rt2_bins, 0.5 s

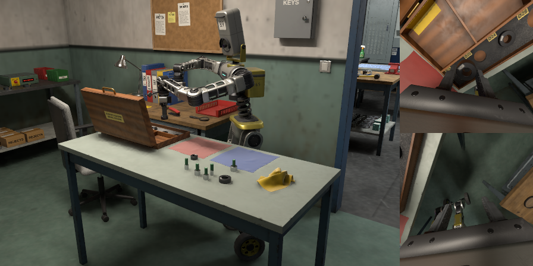R 357 -299 172, 1 1 -100, -9 -100 -1, 68. L 487 18 142, 0 0 -100, -18 -98 0, 43. Base. Camera 640 2080 680, -17 -94 -30, -98 18 -1

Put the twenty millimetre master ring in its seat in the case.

0 129 129 128 128 128 128 97 128 129 128 128 128 128 178 128 128 116
